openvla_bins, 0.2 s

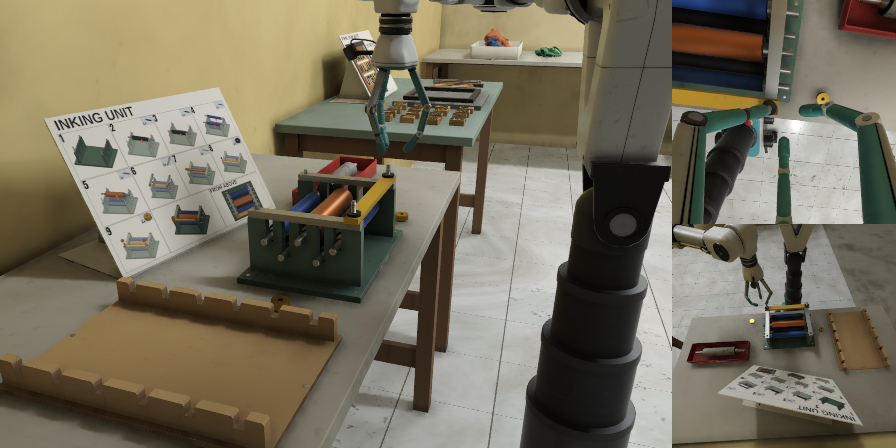R 106 -150 1107, 0 93 37, 67 -27 69, 43, tips 0 -28 200, 24 14 200, -25 14 200. Camera 457, 0 -93 -37

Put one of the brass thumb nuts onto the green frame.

132 125 140 127 100 117 63 128 128 128 128 128 128 128 128 128
